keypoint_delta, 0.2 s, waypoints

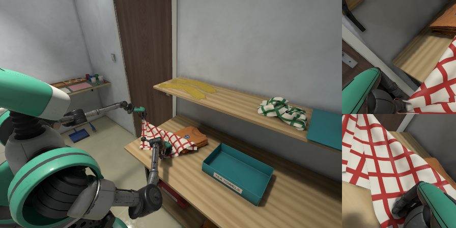R -62 771 772, 0 100 2, 41 -1 91, 29, tips 15 10 124, 21 53 126, 4 55 125, -12 55 122, -28 54 109. L -235 697 1108, 23 97 11, -87 25 -42, 0, tips 14 -42 125, 22 -48 125, 2 -47 125, -13 -47 122, -28 -48 109. Base. Camera 786, -1 51 86, 100 1 0

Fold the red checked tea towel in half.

R500507498503499507498499496t501502500i500495499m500495500r500495500l500495500 L501500501495502497503500501t505467483i497518492m503508495r500500500l500500500 B500500500
